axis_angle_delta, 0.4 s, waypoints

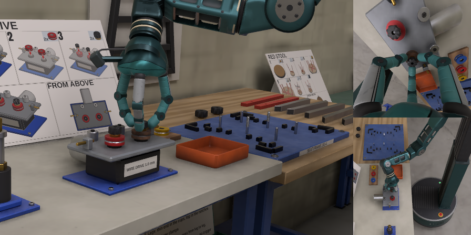R 395 316 106, 0 0 -100, 63 -77 0, 26, tips 0 -21 152, 20 11 152, -18 10 152. Camera -408 1066 356, 67 -71 -21, -72 -70 6

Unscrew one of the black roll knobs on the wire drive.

position: -0.1 -0.1 0.0; rotation: 0.01 -0.01 -1.00 53.6; gripper: 2.6; thumb: 0.0 0.1 0.1; index: -0.3 -0.2 0.0; middle: 0.0 0.0 0.0
